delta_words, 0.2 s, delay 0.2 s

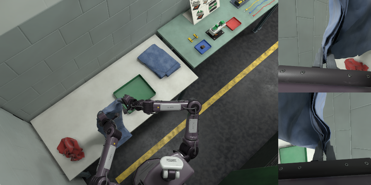R -123 1577 547, -69 62 36, -42 -76 49, 7. L -250 1568 443, -40 67 62, 43 74 -53, 7. Base. Camera 2206, 1 93 36, 100 -1 0

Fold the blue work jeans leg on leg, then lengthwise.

R left 15 down 24 away 18 tipaway 1 tipleft 1 close 1 L left 18 down 24 away 18 tipaway 1 tipleft 1 close 2 B500500500
